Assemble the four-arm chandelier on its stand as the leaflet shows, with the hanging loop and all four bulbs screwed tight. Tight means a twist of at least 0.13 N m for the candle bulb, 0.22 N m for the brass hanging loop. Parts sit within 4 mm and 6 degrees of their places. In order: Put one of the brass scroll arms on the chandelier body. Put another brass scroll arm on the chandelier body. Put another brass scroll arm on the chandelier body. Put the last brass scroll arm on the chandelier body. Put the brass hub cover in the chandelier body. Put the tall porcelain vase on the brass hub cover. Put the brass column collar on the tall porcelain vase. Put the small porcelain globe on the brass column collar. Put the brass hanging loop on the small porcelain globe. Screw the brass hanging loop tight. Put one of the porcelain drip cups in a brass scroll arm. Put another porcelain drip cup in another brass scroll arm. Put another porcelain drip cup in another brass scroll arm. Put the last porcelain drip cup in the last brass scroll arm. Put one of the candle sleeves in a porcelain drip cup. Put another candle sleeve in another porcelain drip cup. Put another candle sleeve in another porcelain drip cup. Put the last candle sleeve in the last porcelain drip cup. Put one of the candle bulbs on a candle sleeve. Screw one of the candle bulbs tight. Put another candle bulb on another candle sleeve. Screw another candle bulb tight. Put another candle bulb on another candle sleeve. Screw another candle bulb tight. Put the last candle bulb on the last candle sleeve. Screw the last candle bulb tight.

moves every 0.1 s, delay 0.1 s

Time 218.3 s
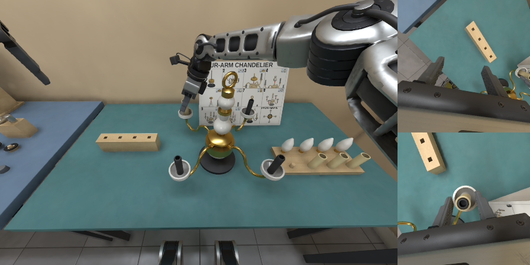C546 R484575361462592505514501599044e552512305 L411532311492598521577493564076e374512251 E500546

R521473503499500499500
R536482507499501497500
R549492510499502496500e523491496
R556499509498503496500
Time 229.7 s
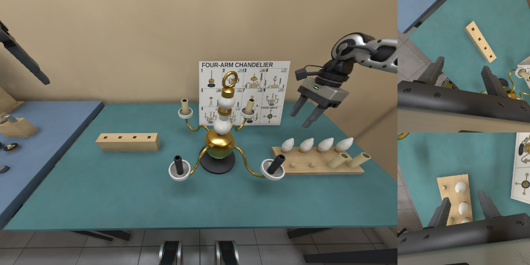C546 R589578338484598488485510598056e615519276 L411532311492597521577493564076e374512251 E500546

R545515473499483508500
R545516473499483508500
R545516473500483508500
R542514475501484508500
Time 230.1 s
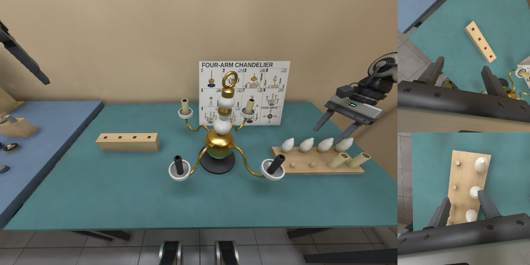C546 R609585326475595481459507591056e622525266 L411532311492597521577493564076e374512251 E500546

R537512478501485508500
R528509484500489506500
R518506490500493503500
R508503495
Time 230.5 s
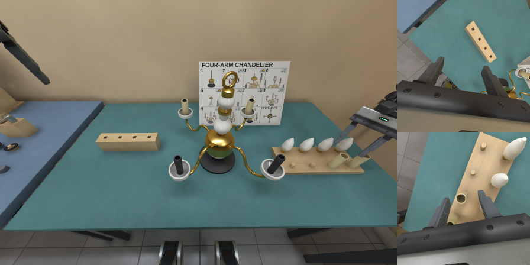C546 R624590318469592477442501581056e624528261 L411532311492597521577493564076e374512251 E500546

hold
R500500500500500500500
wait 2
R499509500500500500487e499499501
R498517499e499501501
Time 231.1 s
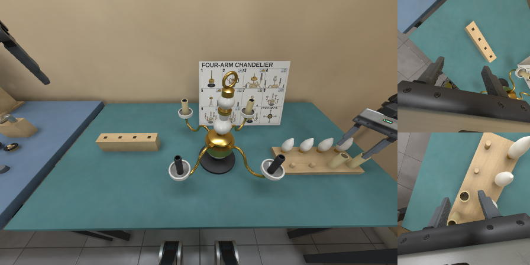C546 R625590317469592476440500580056e624529261 L411532311492597521577493564076e374512251 E500546

R498523498e500504500
R497525497
R498522498
R498516499501500500500
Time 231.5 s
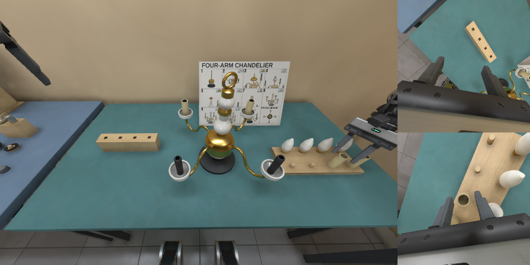C546 R624600316469592476440500580043e624531261 L411533311492597521577493564076e374512251 E500546

R499508500
R500502499
hold
R500500500500500500460
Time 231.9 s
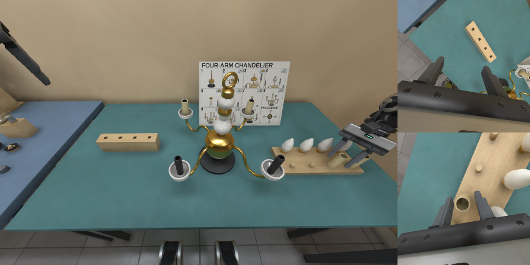C546 R624604316469592477440500580043e624532262 L411533311492597521577493564076e374512251 E500546

R500500501500500500460
R500500500500500500475
hold
hold
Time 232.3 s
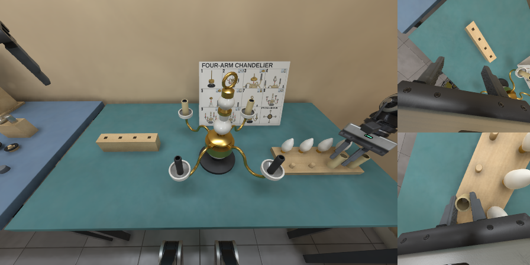C546 R624604316469592477440500580025e624532262 L411533311492597521577493564076e374512251 E500546

hold
R500491500
R500480500
R497468500500499500500
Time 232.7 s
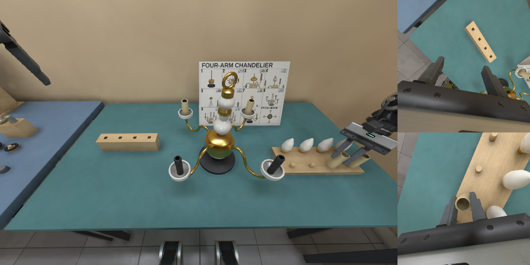C546 R624601315469592477440500580025e624531261 L411533311491597521577493564076e374512251 E500546

R491460499500498500500
R481457497500497500500
R471457494499495500500
R466457494499494500500
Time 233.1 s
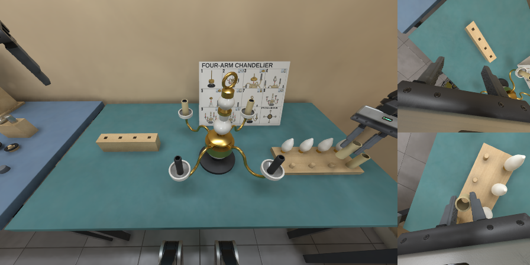C546 R618584315470592477437499578025e626528257 L411533311491597521577493564076e374512251 E500546

R464458494499494501500
R463459494499494501500
R462460494500494501500e497487505
R460462493500494500500
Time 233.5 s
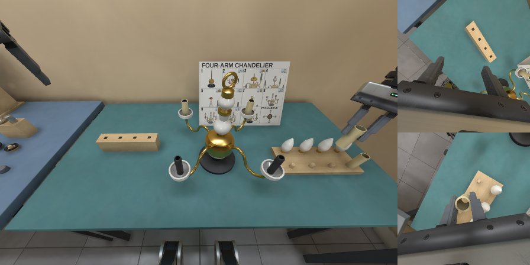C546 R602565312472592473430500572025e626524255 L411533311491597521577493564076e374512251 E500546

R458464493499493500500
R456469492499492501500
R453472492499492501500
R451476492500492501500
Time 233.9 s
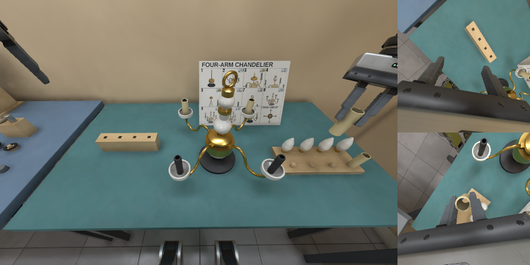C546 R583550308476592470423500564025e624518259 L411532311491597521577493564076e374512251 E500546

R449482492500492501500
R447488492500492501500
R446492492500492501500e482483524
R446496491499492500500e479483525
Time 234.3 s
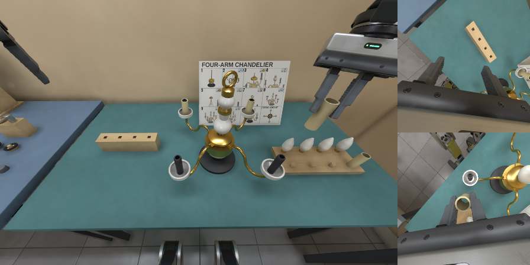C546 R560543305480592468415500553025e618512268 L411532311491597521577493564076e374512251 E500546

R445500491500491500500e475485527
R445503491500491501500
R446503492500491501500
R446504492500491501500
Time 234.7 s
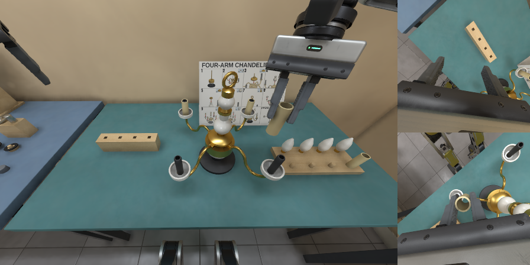C546 R536543300485592465409501541025e607505280 L411532311491597521577493564076e374512251 E500546

R445506492500492501500
R445507492500492501500
R446507492500492501500e454492522
R446508492500492501500
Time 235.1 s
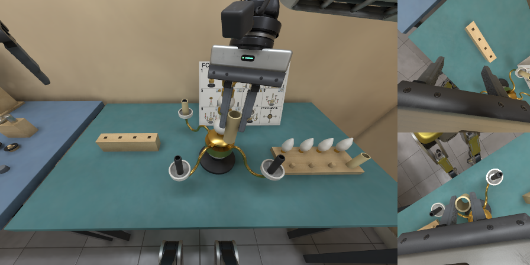C546 R512545296490592463404501529025e589501293 L411532311491597521577493564076e374512251 E500546

R446510492500491501500
R451514493500492501500
R459517494500494501500
R475518497500497501500
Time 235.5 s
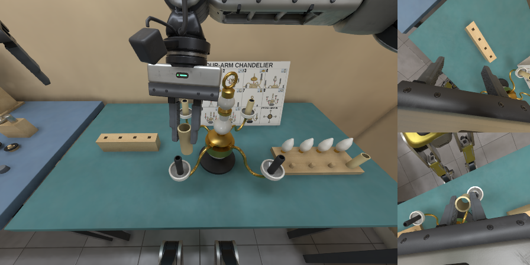C546 R491551292495592461401501516025e567501300 L411533311491597521577493564076e374512251 E500546

R490517500500499501500
R498510501
hold
R500500500
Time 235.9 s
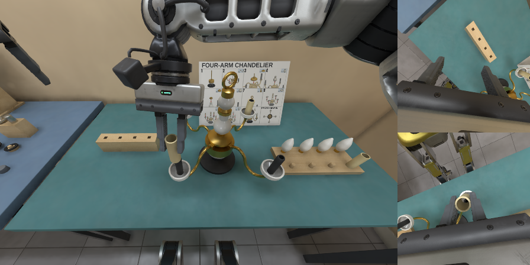C546 R486556292494592461401500515025e560504302 L411532311492597521577493564076e374512251 E500546

hold
R500500501
R500501502
R500503503
R501504504501500500500
R501504504
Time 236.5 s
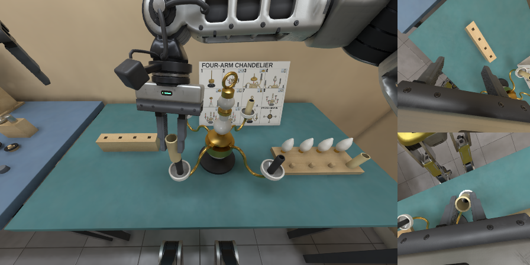C546 R486557293494592461401500514025e560504302 L411532311492597521577493564076e374512251 E500546

R501503504
R500503504
R500504502
R500505501
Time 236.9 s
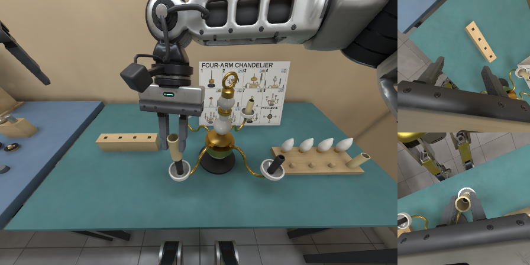C546 R486558294494592462401500515025e560505303 L411532311492597521577493564076e374512251 E500546

R500506500
R500506500
R500505500
R500505500
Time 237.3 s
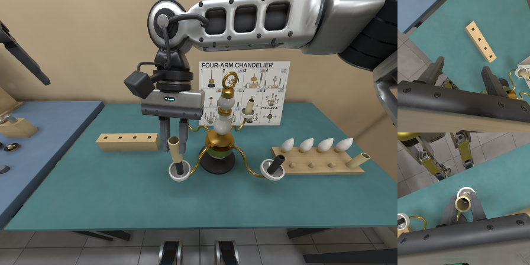C546 R486561294494592462401500515025e560506303 L411532311492597521577493564076e374512251 E500546

hold
hold
hold
R500507500
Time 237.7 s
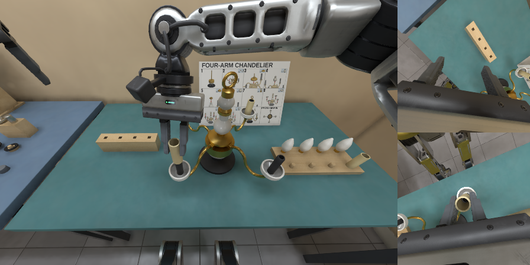C546 R486562294494592462401500515025e560507303 L411532311492597521577493564076e374512251 E500546

R500516501
R500522501
R500524500
R500522500
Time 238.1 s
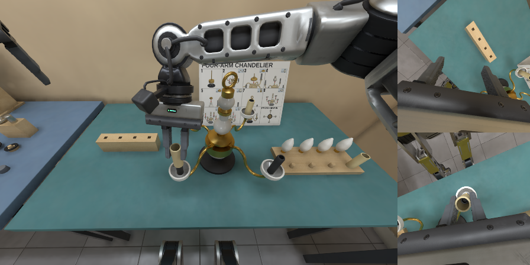C546 R486568295494592462401500514025e560510304 L411532311492597521577493564076e374512251 E500546

R500518500
R500513500
R500510500500500500519
hold
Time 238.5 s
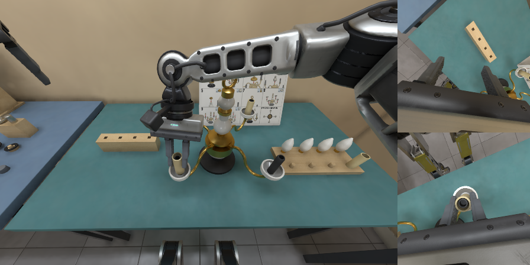C546 R486576295494592462401500515025e560513305 L411532311492597521577493564076e374512251 E500546

hold
R500500500
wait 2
R500489501
R502478502500500500512
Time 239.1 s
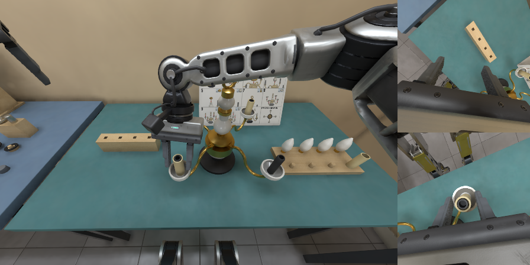C546 R486578295494592462401500514044e560514305 L411532311492597521577493564076e374512251 E500546

R510471500501502499500
R520472496501505499500
R535482489502509499500
R548494483503513498500
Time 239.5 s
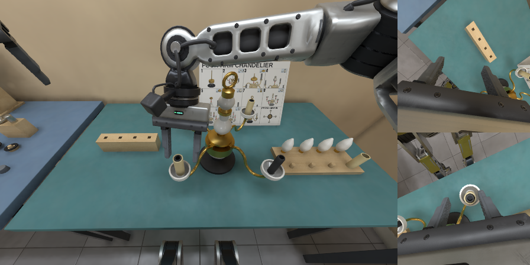C546 R491566294494593463402501518056e565508303 L411533311492597521577493564076e374512251 E500546

R554499481503514498500
R554500481502514498500e558493470
R554501483502515498500
R556501486502515498500
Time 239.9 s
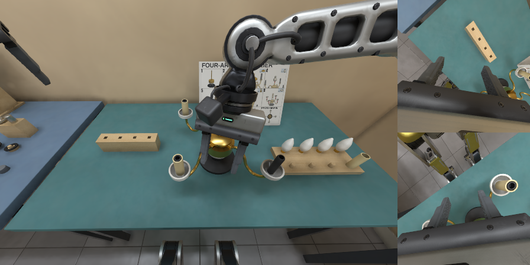C546 R513565287489595469408501538056e590504293 L411532311492598521577493564076e374512251 E500546

R557500489501515498500
R557501491501516498500
R557501493502516499500
R558501496502516499500
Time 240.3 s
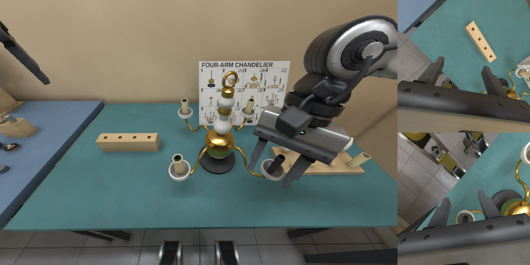C546 R538565281484596476419501559056e615509272 L411532311492598521577493564076e374512251 E500546

R559500500501516499500
R558500503500516499500
R558502506500516500500
R558503508500516500500
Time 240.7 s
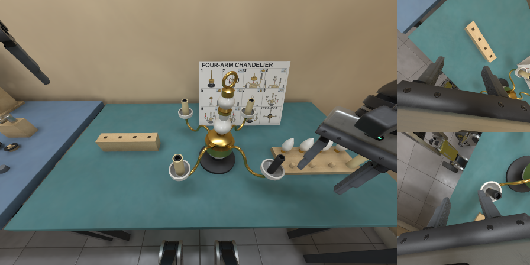C546 R563565281478596483436499577056e629524244 L411532311492598521577493564076e374512251 E500546

R558505511500516500500
R557507514500516500500
R556510516500516501500e498513482
R555512518500516501500e498511492
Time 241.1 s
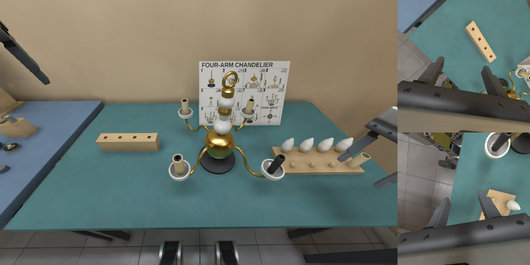C546 R588566286473596489457498590056e629534228 L411532311492597521577493564076e374512251 E500546

R554515521500515501500
R552518524500515501500
R550521526499515501500
R549522528499514502500
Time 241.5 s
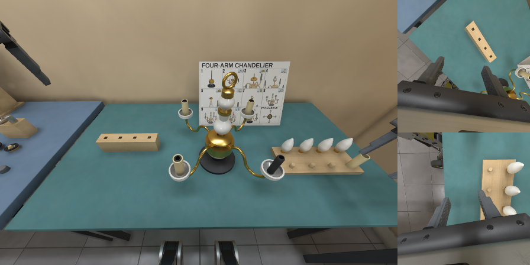C546 R610573295468595496480497598056e629537226 L411533311492597521577493564076e374512251 E500546

R547524529499513502500
R545525529499513501500
R543524529499513501500
R539522527500511501500
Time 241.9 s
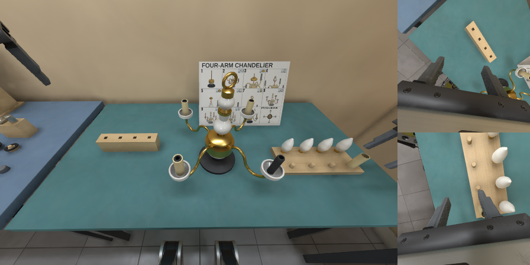C546 R631583307463593501500499600056e630530237 L411533311492597521577493564076e374512251 E500546

R530517520500508501500
R520511513500505500500
R510505507500503500500
hold
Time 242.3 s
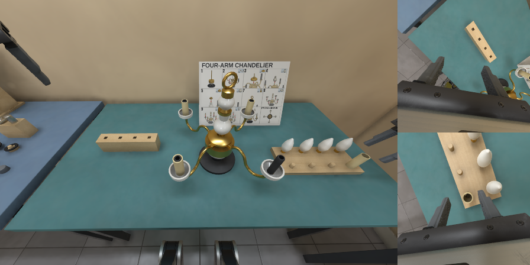C546 R643590316461592505513500599056e627527253 L411533311492597521577493564076e374512251 E500546

hold
hold
R499509500500500499487
R498518501
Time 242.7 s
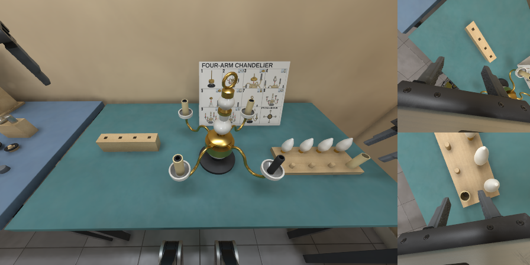C546 R644591317461592506514500599053e627527254 L411533311492597521577493564076e374512251 E500546

R497523501
R497525501
R498522500
R499516501
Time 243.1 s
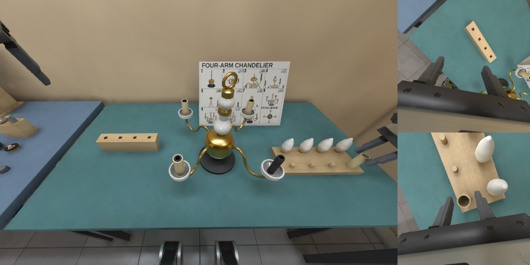C546 R643601317462592505514500599043e626530255 L411533311492597521577493564076e374512251 E500546

R499508501
hold
hold
R500500500500500500460
R500500500500500500460
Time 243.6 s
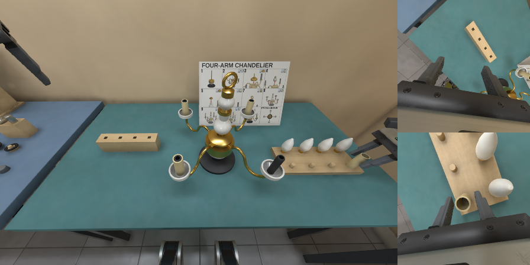C546 R643604317462592506514500599043e626531257 L411533311492597521577493564076e374512251 E500546

R500500500500500500465
hold
hold
hold
R500490500
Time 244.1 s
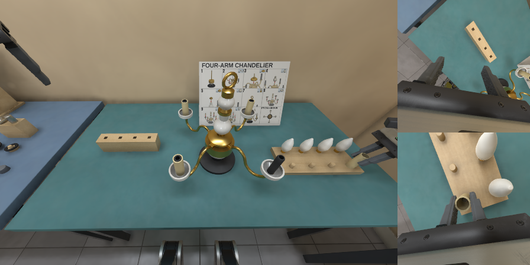C546 R643604317462592506514500599024e626531257 L411533311492597521577493564076e374512251 E500546

R499479500
R493468498500498500500
R484463496500496500500
R468466493500493500500
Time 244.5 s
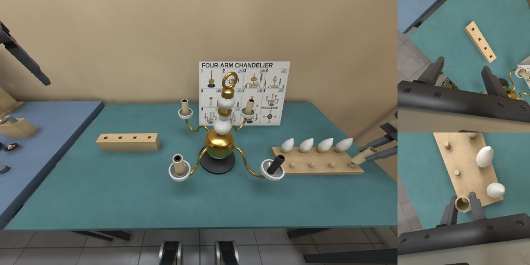C546 R640594316462592505512499599024e627529253 L411533311492597521577493564076e374512251 E500546

R455472490499490500500
R449476488499488501500
R447478488500487501500
R447478488500487501500
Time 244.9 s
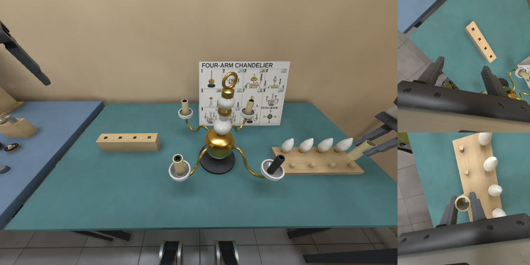C546 R621582312462593499497500600024e629529242 L411533311492598521577493564076e374512251 E500546

R447478487499488501500
R447478487499488501500
R447478488499487501500
R447478488499487501500
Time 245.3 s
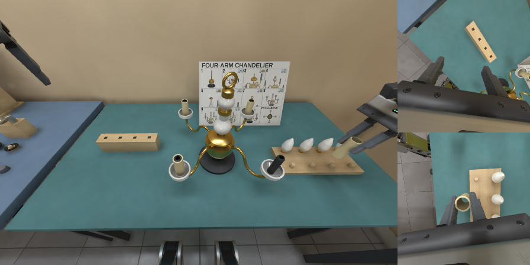C546 R598572306463593492478500598024e629529239 L411533311491597521577493564076e374512251 E500546

R447478488499487501500
R447478488500488501500e495486519
R447478488500488501500e495483521
R447478488499488502500e492478525
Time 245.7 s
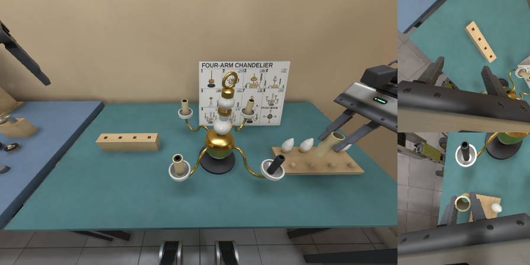C546 R575562301466593486460500592024e628525246 L411533311491597521577493564076e374512251 E500546

R448479488499487502500e489477529
R450482489499488501500
R455489489499490501500
R470501493499493501500
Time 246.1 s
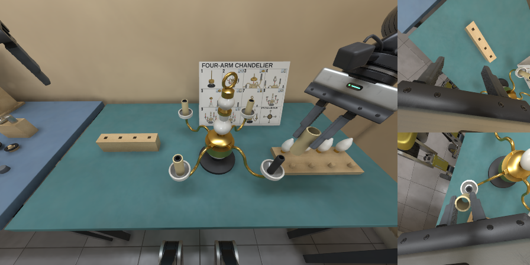C546 R553554296469593479444500583024e624515258 L411533311491597521577493564076e374512251 E500546

R486511497
R495510500500499501500
hold
hold
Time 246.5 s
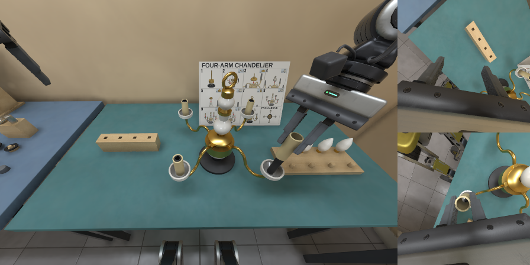C546 R547556294469592477440500580024e621513263 L411533311491597521577493564076e374512251 E500546

R500500500
hold
R502501501
R503502502
R503503502499500500500
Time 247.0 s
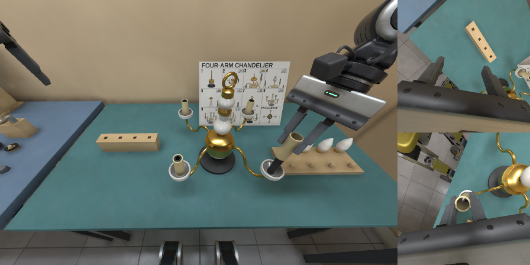C546 R547557294469592477440500580024e621513263 L411533311492597521577493564076e374512251 E500546

R503503502
R502502502
R503502502500500499500
R503502502
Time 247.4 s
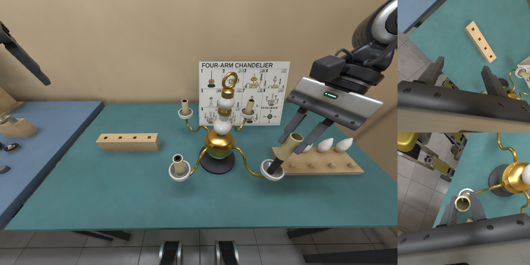C546 R549558295469592476440501580024e621514263 L411533311492597521577493564076e374512251 E500546

R503503502
R502504501
R500505500
R500505500
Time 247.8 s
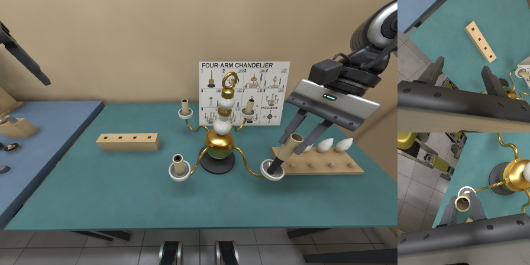C546 R550559296470592476440501580024e621514263 L411533311492597521577493564076e374512251 E500546

R500505500
R500506500
R500506500
hold
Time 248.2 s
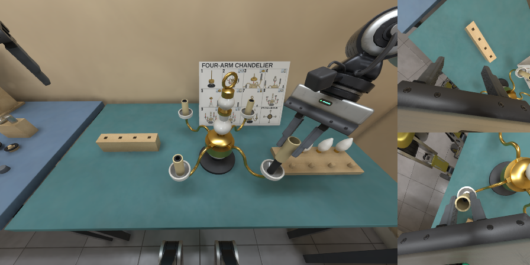C546 R550562296470592476440501580024e622515263 L411533311492597521577493564076e374512251 E500546

hold
hold
R500507500
R500516500
R501522500
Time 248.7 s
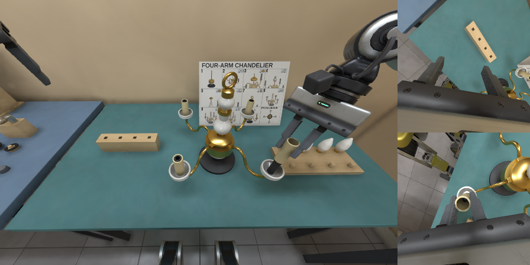C546 R550564296470592476440501580024e622516263 L411533311492597521577493564076e374512251 E500546

R501524500
R500522500
R500518500
R500513500e500499500
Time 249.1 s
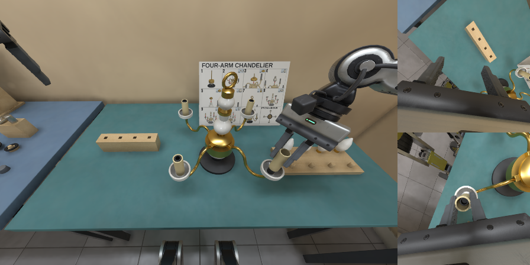C546 R550573296470592476440501580024e622519263 L411533311492597521577493564076e374512251 E500546

R500509500500500500519e499499501
R500504500
R500502500
hold
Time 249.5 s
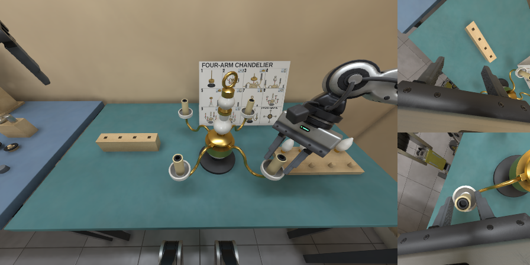C546 R550577296470592476440501580043e622519264 L411532311492598521577493564076e374512251 E500546

hold
hold
R501488501
R504477502500500500521
R513474506501499499500
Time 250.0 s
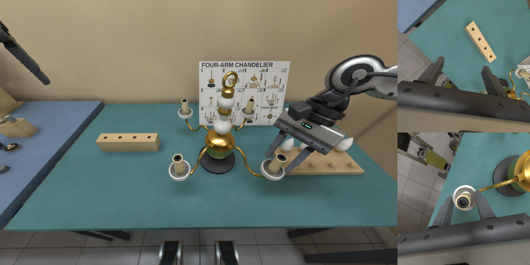C546 R550574296470592476440501580043e622519263 L411532311492597521577493564076e374512251 E500546

R525478511503497499500
R539493516504494498500
R550508520505492497500
R554514521506491496500
